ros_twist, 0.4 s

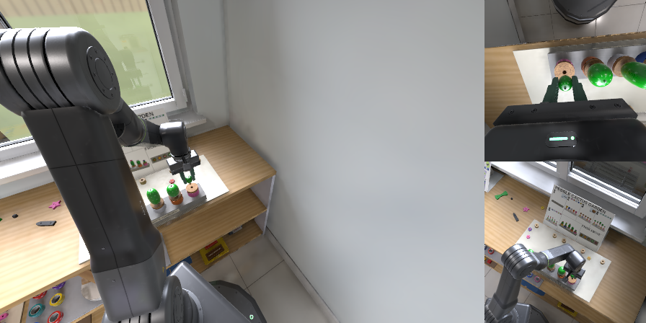R 351 -342 133, 0 1 -100, 37 93 0, 25. Base. Camera -121 -69 701, 43 -59 -69, -81 -59 0

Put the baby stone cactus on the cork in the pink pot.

twist: {linear: {x: -0.007, y: -0.001, z: -0.024}, angular: {x: 0.00, y: 0.00, z: 0.00}}
gripper: {position: 0.016}
cmd_vel: {linear: {x: 0.000, y: 0.000}, angular: {z: 0.000}}
